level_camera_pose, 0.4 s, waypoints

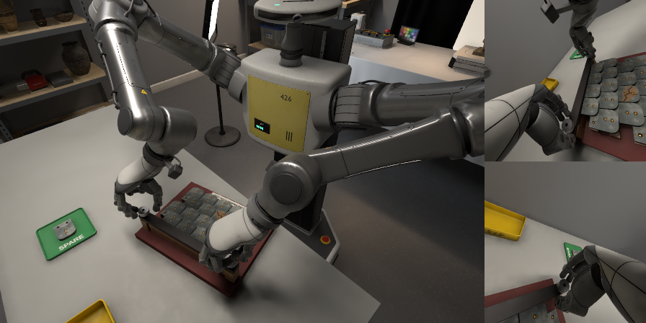R -252 502 435, 0 100 1, -98 0 -19, 34, tips 14 26 134, 26 76 135, 7 76 135, -11 43 71. L -40 502 301, 1 100 0, 98 -1 19, 33, tips 15 -26 134, 26 -75 135, 7 -76 136, -11 -43 71. Base. Camera 589, -2 64 77, 100 4 0
R437626359500600501402500481034t500500500i500500500m500500500r500500500 L490625325501600500598499519033t500500500i500500500m500500500r500500500 B500500500

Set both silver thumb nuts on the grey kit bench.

Rt500501500 L490626325501600500598499519033t500501500i500501500
